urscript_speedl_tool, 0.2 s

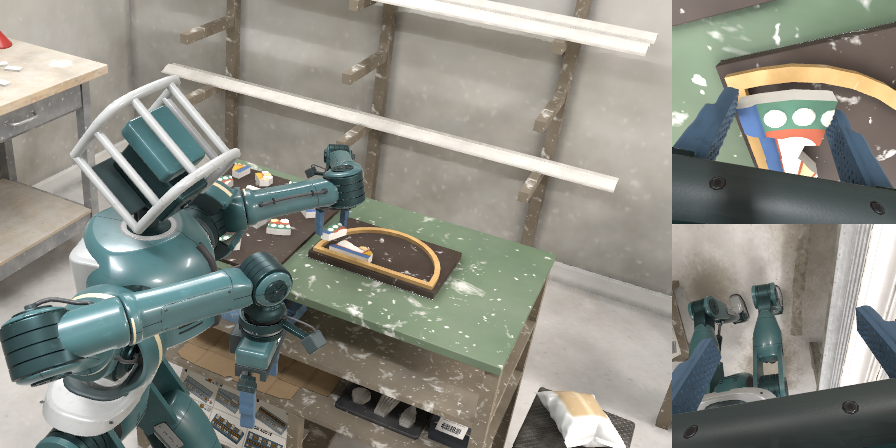R -47 828 909, 0 100 0, -21 0 -98, 110. L 76 1064 1834, 0 100 0, 78 0 62, 71. Base. Camera 1965, 4 50 87, 100 -8 0

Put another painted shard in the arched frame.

speedl(in_tool([0.000, 0.000, 0.000, 0.00, 0.00, 0.00]), a=5) # right
rq_move(0) # right
speedl(in_tool([-0.001, 0.001, 0.001, 0.00, 0.02, -0.02]), a=5) # left
rq_move(113) # left
set_base([0.000, 0.000, 0.00])
